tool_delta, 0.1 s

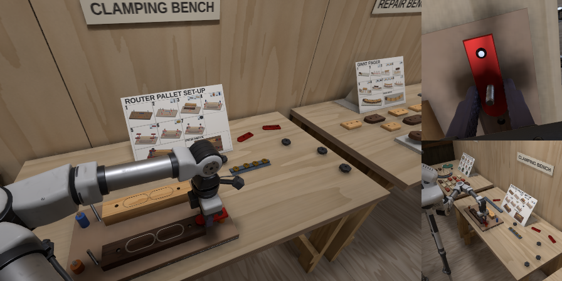R -12 518 346, 0 100 1, 35 1 -94, 30. Base. Head -18 36. Camera 583, 0 58 81, 100 0 0

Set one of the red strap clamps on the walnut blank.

R500501502500500500520 B500500500
